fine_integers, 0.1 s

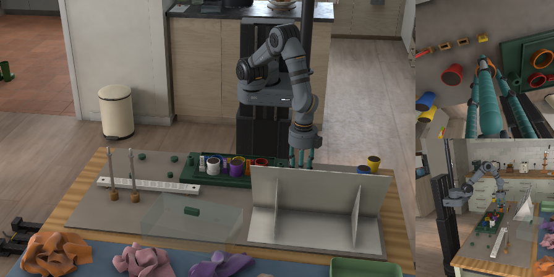R 499 188 55, 0 1 -100, 50 -87 0, 49. Base. Camera 2207 186 1141, -86 -17 -48, -19 98 -2
49912,18779,5479,-30288,-8138,-56,4896,0,0,0

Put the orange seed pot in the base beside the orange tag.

49799,17881,7879,-30287,-8143,-41,4602,1,-12,-2
